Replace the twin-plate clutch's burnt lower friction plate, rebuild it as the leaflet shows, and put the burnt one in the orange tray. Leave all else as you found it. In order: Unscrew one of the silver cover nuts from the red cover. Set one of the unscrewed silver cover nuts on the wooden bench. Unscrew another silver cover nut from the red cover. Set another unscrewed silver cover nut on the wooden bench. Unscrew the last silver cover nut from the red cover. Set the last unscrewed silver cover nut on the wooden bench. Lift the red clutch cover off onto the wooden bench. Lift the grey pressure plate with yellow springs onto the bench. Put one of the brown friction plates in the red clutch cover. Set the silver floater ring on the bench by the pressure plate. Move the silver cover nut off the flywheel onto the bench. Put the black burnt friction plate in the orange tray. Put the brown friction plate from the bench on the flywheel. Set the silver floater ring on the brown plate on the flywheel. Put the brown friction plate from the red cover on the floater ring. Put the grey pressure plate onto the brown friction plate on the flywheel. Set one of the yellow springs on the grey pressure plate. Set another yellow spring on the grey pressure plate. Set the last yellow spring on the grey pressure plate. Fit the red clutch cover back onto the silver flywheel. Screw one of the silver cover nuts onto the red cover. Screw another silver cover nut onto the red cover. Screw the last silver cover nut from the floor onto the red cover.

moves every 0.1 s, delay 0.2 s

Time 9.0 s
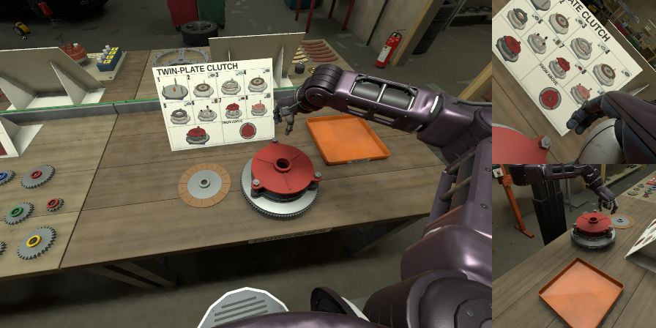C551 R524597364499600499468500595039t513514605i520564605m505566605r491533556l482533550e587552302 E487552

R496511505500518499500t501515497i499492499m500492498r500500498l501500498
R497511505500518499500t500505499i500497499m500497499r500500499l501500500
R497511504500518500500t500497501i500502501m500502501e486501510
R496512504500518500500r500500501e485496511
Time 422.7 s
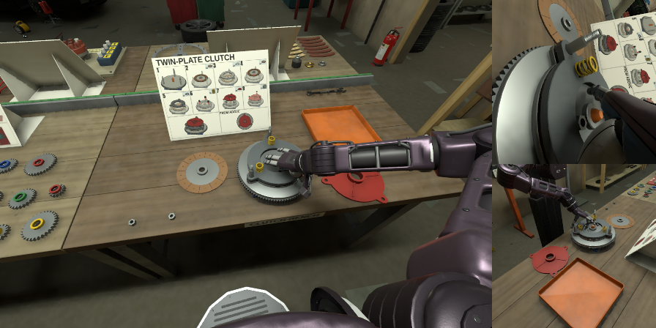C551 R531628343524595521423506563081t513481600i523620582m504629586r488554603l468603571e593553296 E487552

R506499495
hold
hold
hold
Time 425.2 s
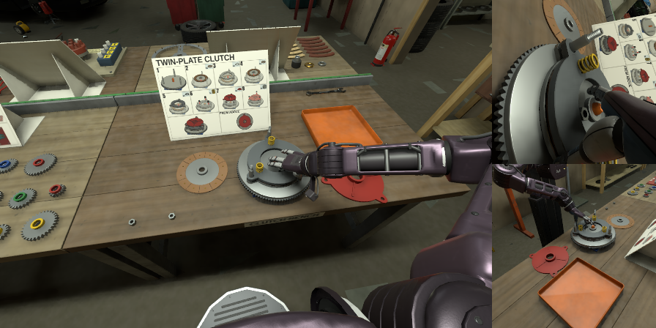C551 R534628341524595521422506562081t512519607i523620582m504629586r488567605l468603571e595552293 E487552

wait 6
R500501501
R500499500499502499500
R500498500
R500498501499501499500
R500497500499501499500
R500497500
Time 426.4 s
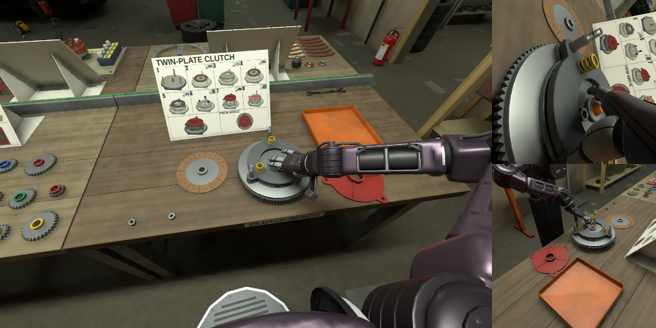C551 R534627341525595520422508563081t512519607i523620582m504629586r488567605l468603571e595552293 E487552

R500497500
hold
hold
R500496500500502499500
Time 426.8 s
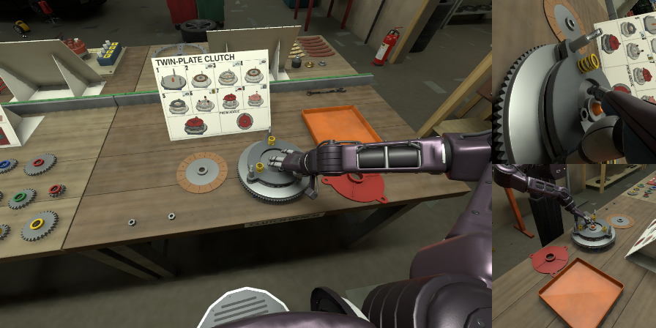C551 R534627340526595519422509562081t513519607i523620582m504629586r488567605l468603571e595552293 E487552

R500495501
R499495501500501499500
R499495501500501499500
hold
hold
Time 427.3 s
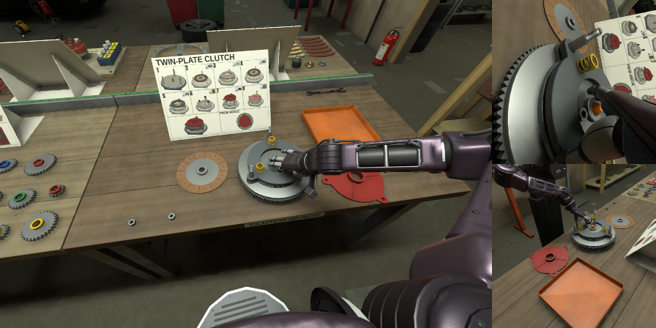C551 R534627340527595518422510562081t514519607i523620582m504629586r488567605l468603571e595551293 E487552

hold
R499497500t500513499
R499498500t498513499
R499499500t497513498
R500500501t496514498
R500501501t496514498
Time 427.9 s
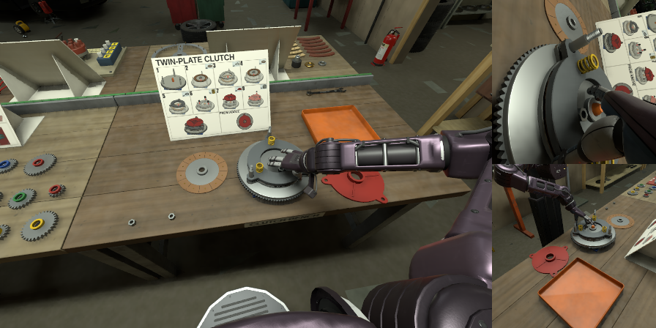C551 R534627340527595517422511562081t513519608i523620582m504629586r488567605l468603571e594551294 E487552

R500502501t500513499
R500503501501501500500
R501504501
R501505501
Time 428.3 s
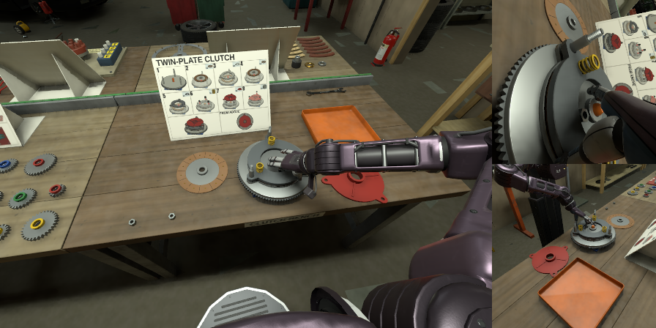C551 R534627341527595518423511562081t511519607i523620582m503629586r487567605l468603571e594552294 E487552

R501505501500501500500
R500505501
hold
hold
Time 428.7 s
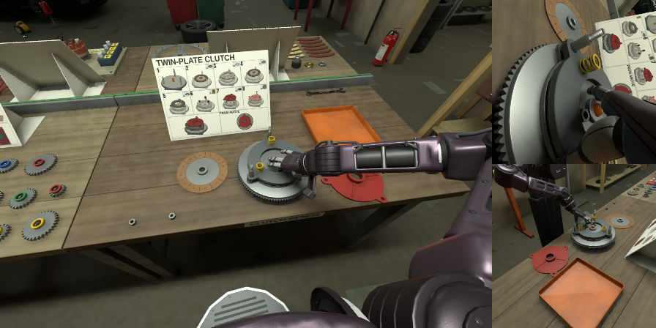C551 R534628341527594519422510562081t511518607i523620582m503629585r487566605l468603571e594552295 E487552

Rt504497501
Rt515473496
Rt516474496m501499501
Rt508480496m501499500
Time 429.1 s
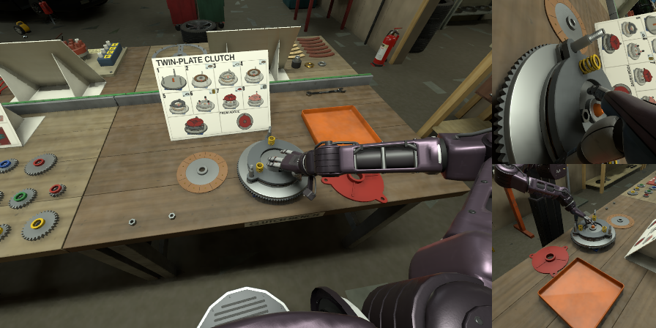C551 R534628341527594520422509562081t516511608i523620582m503629585r487564604l468603571e594552294 E487552

Rt490493498
Rt483499499m500501500
Rt485500500
hold
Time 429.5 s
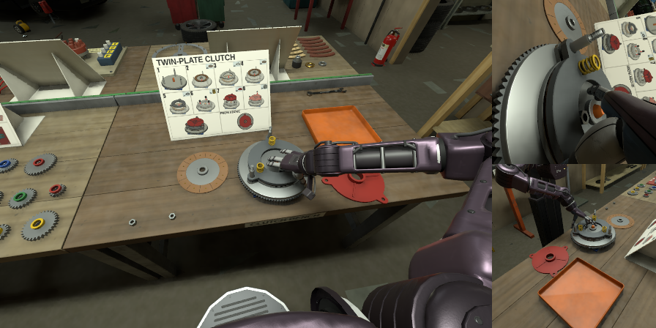C551 R534628341527594520422509562081t518492604i523620582m504628586r487562604l468603571e595552294 E487552

hold
Rt499500500
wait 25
R504504498501502503500
R504505498504502505500
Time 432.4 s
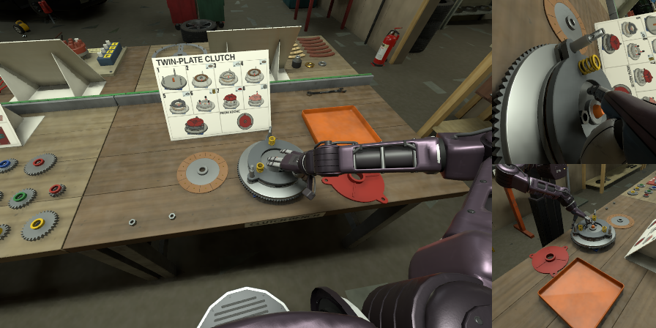C551 R534628341527594520422509562081t507492603i523620582m504629586r487562604l468603571e595552294 E487552

R504505497505501506500
R504505498504501506500
R504504498502501504500
hold
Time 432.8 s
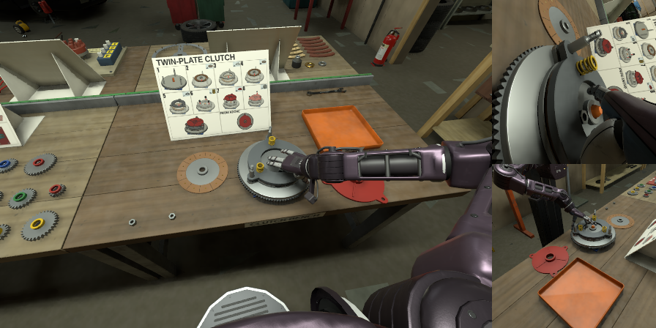C551 R534629341519595526422498562081t507492603i523620582m504629586r487562604l468603571e597555291 E487552

hold
R503503498499502500500t506505501
Rt505516502
Rt503526503
Rt502536501
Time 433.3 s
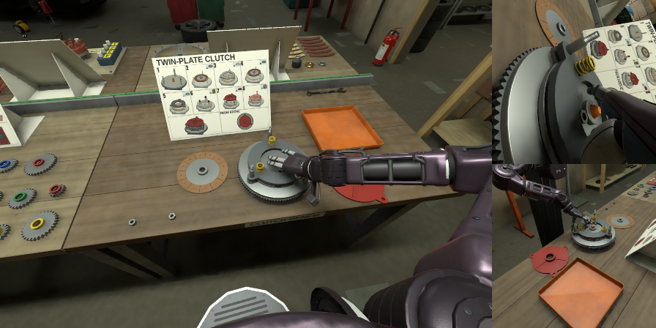C551 R534629341518595527422496563081t510495604i523620582m504629586r487563604l468603571e598555290 E487552

Rt504539495
Rt506538491
Rt508542486
Rt508544483
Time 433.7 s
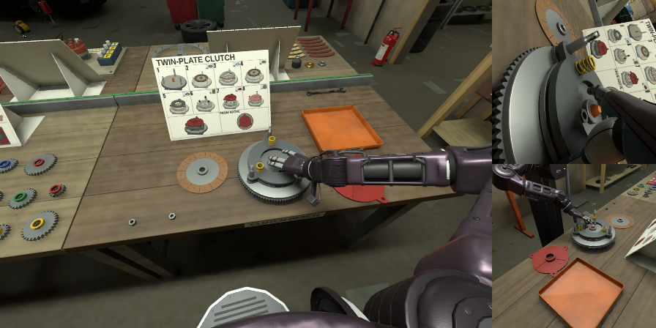C551 R534629341518595527422497563081t511519607i523620582m504629586r487567605l468603571e598555290 E487552

Rt508543482
Rt506541481
Rt506540481
Rt505539481
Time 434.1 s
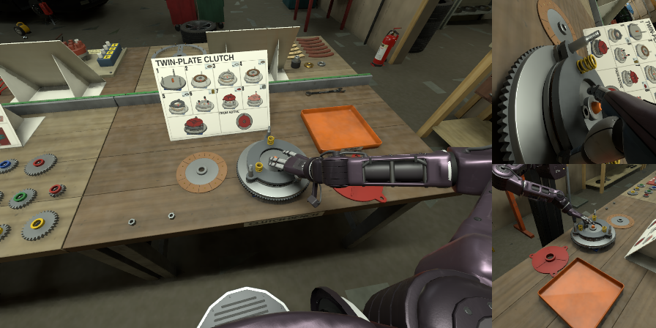C551 R534629341518595527422497563081t511528606i523620582m504629586r486571605l468603571e597555290 E487552

Rt505539480
hold
R496501506t505539479
R496500506499501500500
R496499506498501499500
R496498506498500498500t505539478
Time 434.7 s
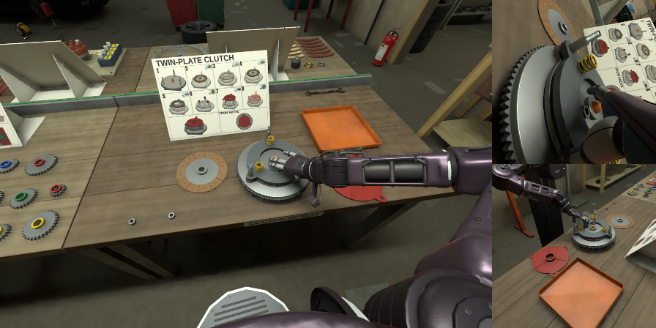C551 R534629341519595526423498563081t510530606i523620582m504629586r486572605l468603571e597555291 E487552

R496497506
R496497505499501499500
hold
R495498505t504537479r502479498
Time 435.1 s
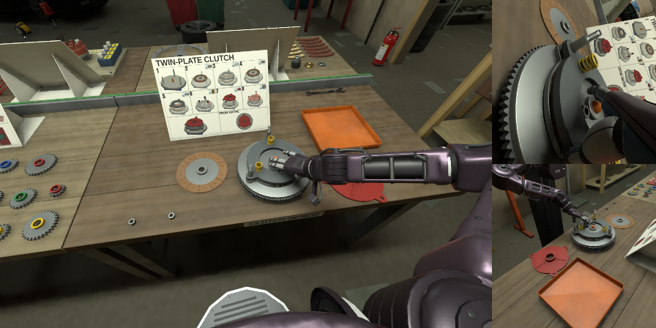C551 R534628340520595524422501563081t511531605i523620582m504629586r486573605l468603571e597554291 E487552

hold
hold
R495497505499501499500
R495496505
R495495505498501498500e496494506
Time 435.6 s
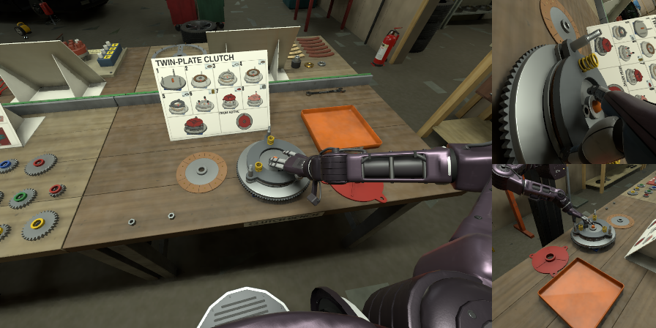C551 R534628340521595524422502563081t511531605i523620582m504629586r487573605l468603571e596554291 E487552

R495495505e496493506
R495495505499501499500
hold
hold
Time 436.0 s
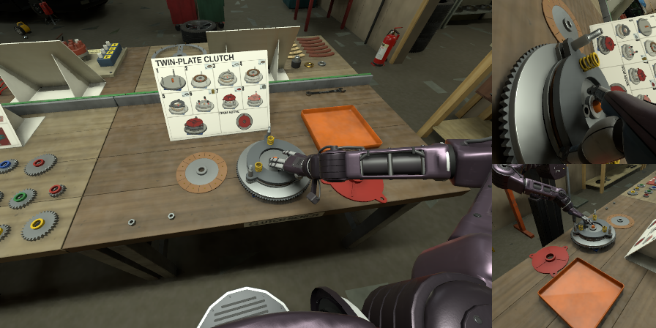C551 R535628340523595522422504563081t512531605i523620582m504629586r487573605l468603571e596553292 E487552

R495494505499501499500
R495493505
R494492505499501499500
R494491505499501499500
R494491505499501499500
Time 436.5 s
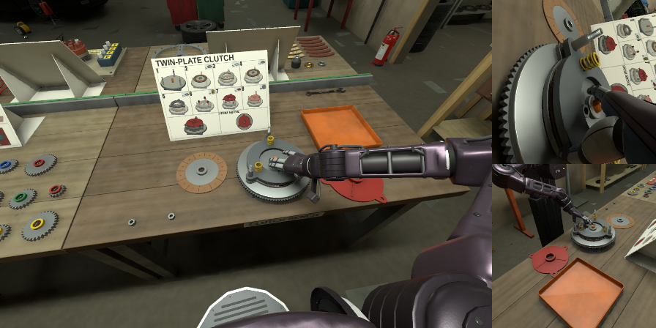C551 R535628340524595521422506562081t513532605i523620582m504629586r487573605l468603571e595552292 E487552

R494491505499502498500
R494491505
R494491505499501499500
hold
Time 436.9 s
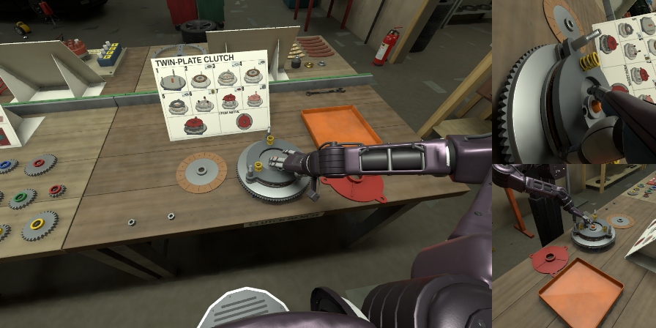C551 R535627340526595519423508563081t513531605i523620582m504629586r487573605l468603571e595551293 E487552

hold
R494493504
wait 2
R494492505500501499500
R494491505
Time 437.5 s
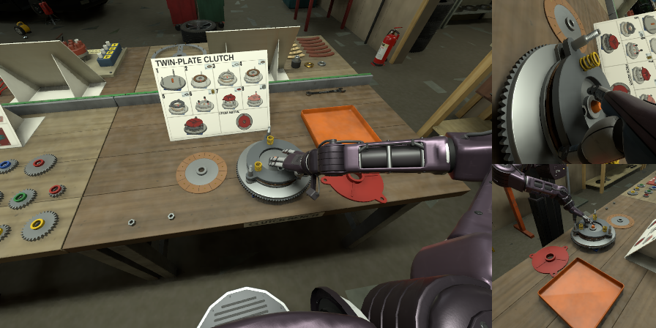C551 R535626340526595518422509562081t513531605i523620582m504629586r487573605l468603571e595551293 E487552

R494490505500501499500
R494489505500501499500
R494489505499501499500
R494490505
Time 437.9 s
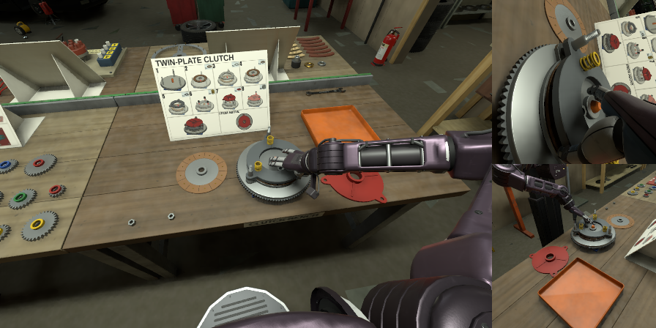C551 R535626340527595518422511562081t513531606i523620582m504629586r487573605l468603571e594550293 E487552

R494491505500502499500
R494491505
R494491506501501499500
hold
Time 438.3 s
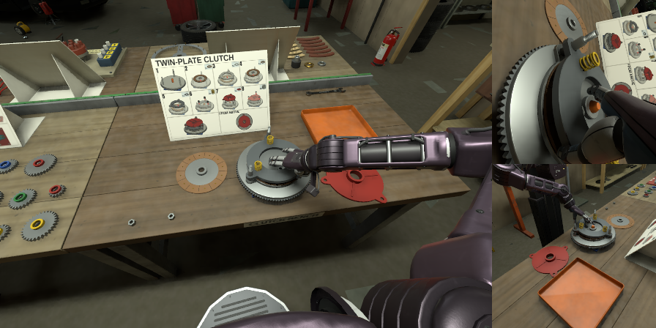C551 R535625340529594516423513562081t513531606i523620582m504629586r487573605l468603571e594550294 E487552

hold
hold
Rt506536480i498492509
Rt507536480i497494507
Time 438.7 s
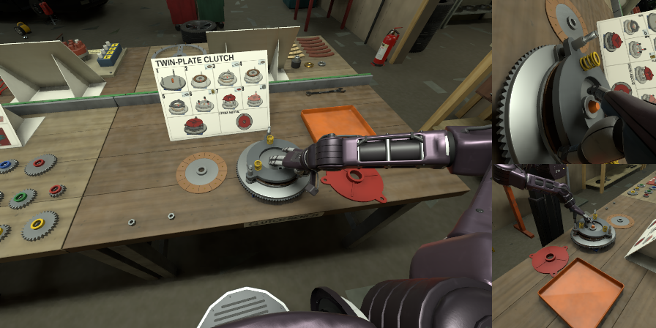C551 R535624340530594516423514562081t513531606i523620582m504629586r488573605l468603571e594549294 E487552

R494494505i497493508
Rt506536480i498488510
Ri499488509
Ri499488508
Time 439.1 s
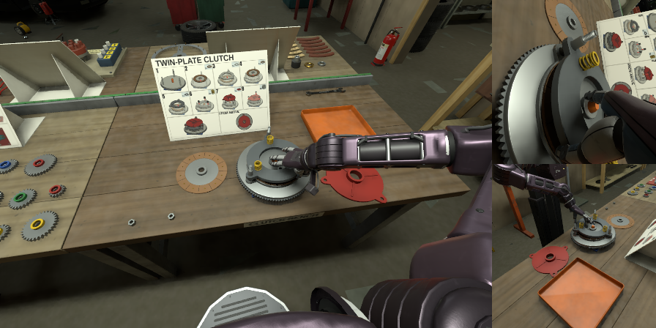C551 R535624340530594516423514562078t516531606i520612590m504629586r488573605l468603571e594549294 E487552

Ri499491505
Rt504536480
hold
hold
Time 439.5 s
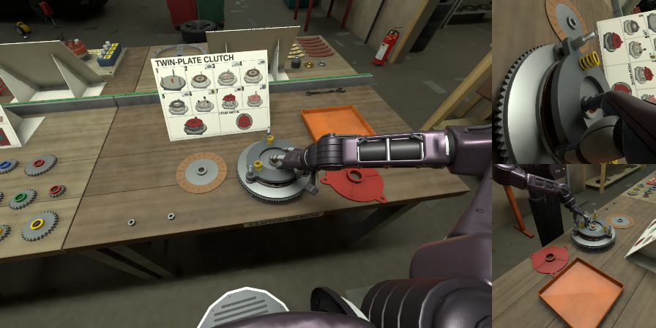C551 R535624340530594516423514562069t517531606i518596601m504629586r488573605l468603571e593549294 E487552

hold
Rt500537480i499493503
Rt498537479
Rt497538478i500494502
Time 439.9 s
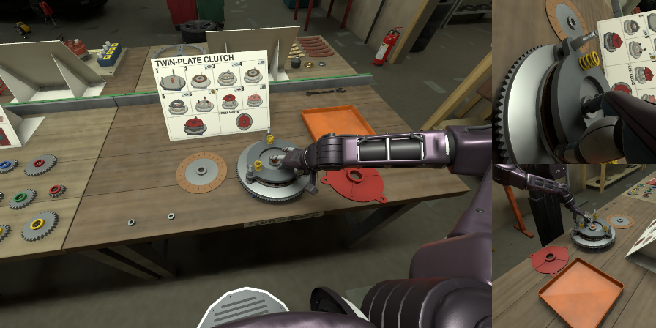C551 R535624340530594516423514562067t516530606i518591603m504629586r488573605l468603571e593549294 E487552

Ri501495502
Rt499539478i501497501
Ri502499501r501480498
hold
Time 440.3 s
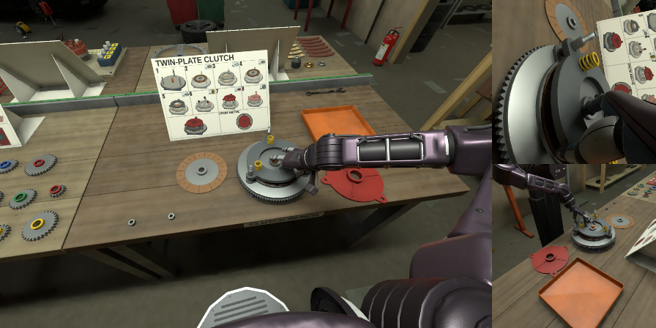C551 R535624340530594516423514562066t514530606i517588605m504629586r488572605l468603571e594549294 E487552

hold
hold
R494495505
R494496505
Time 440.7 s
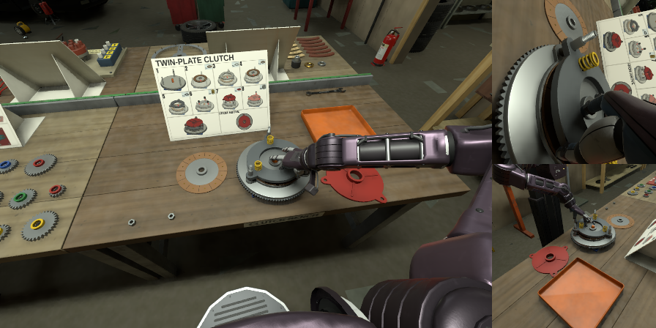C551 R535624340530594516423514562067t514530606i518589604m504629586r488573606l468603571e594549294 E487552

R494497505501501501500
R494499505
R495500505
R495501505
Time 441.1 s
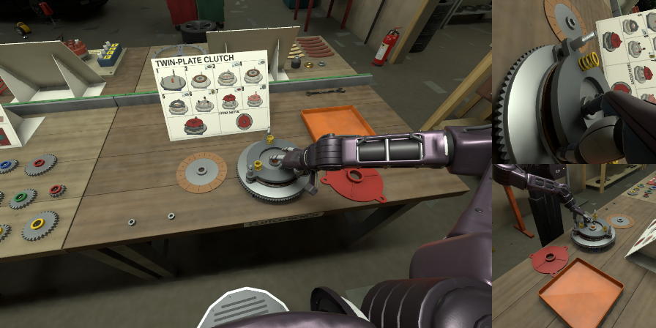C551 R534624340529594516423513563067t514529606i518588605m504629586r488572606l468603571e593549295 E487552

R495500505501500500500
hold
hold
R495499505501501501500
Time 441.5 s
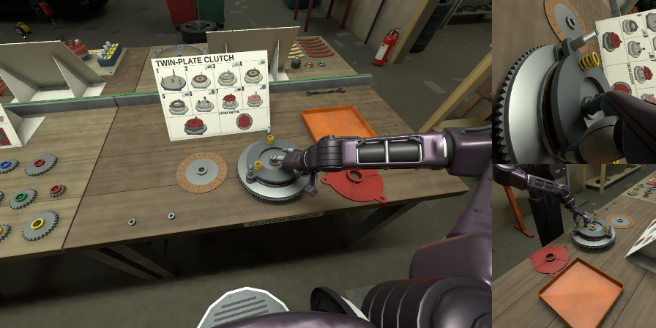C551 R534625341529594516423512562067t514529606i518588605m504629586r488572606l468603571e594550295 E487552

R495501505502501502500
R495501504502501502500
R496501504502500502500
R496501505
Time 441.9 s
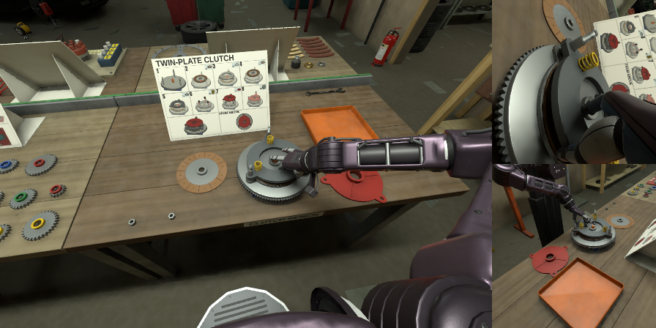C551 R534625341527595518423510563067t513529606i517588605m504629586r487572606l468603571e594551294 E487552

hold
hold
R496499504499501498500
R497497504498500497500
R497497504498500497500
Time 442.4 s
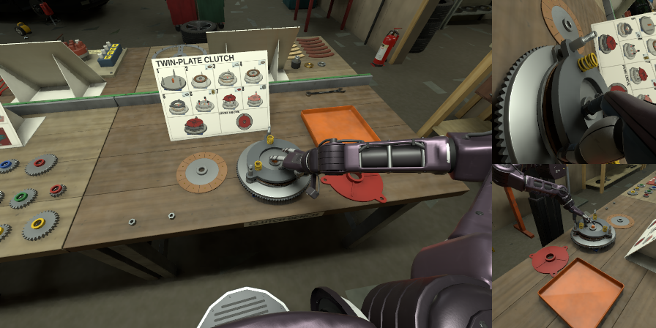C551 R534625341525595519423508563067t513529606i517588604m504629586r487572606l468603571e595551293 E487552

hold
hold
Rt499523490i501507497r500501500
Rt494489499i501511495r500514499
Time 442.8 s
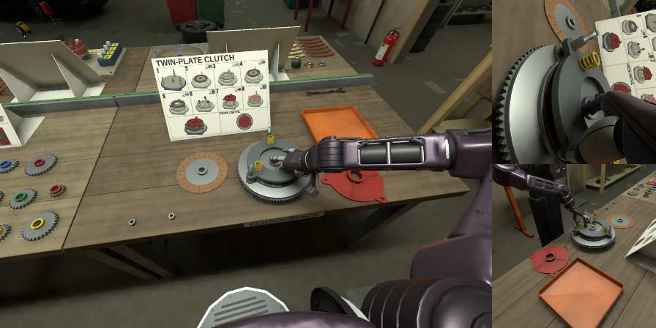C551 R535625340528594517423512563067t513530606i517589604m504629586r488573606l468603571e595550294 E487552

Rt492468498i502510495r499516497
Rt493458496i501508495r499516497
Rt499461493i500501500r500502499
Rt503477494i499498501r502495500
